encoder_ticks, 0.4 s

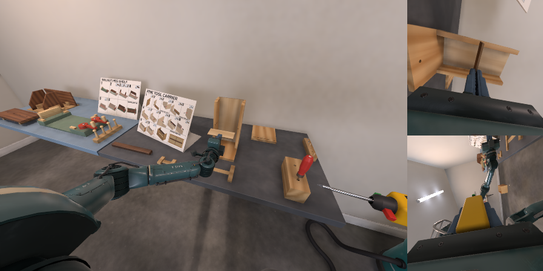R joints 52 86 -65 102 -2 73 -12, 377 -265 301, 1 100 0, 0 0 -100, 42. L joints 48 33 -71 84 -41 -51 12, 674 187 148, 100 6 0, 0 0 100, 3. Torso joints 430. Base. Head 23 34. Camera 111 34 556, 76 32 -57, 39 -92 0
2641,3022,1308,3210,2024,2884,1910,42,2593,2422,1244,2999,1581,1465,2183,3,430,0,0,2048,2308,2440

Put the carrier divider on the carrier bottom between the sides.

2641,3022,1309,3210,2026,2884,1909,32,2621,2368,1250,2905,1579,1507,2192,0,430,0,0,2048,2308,2440
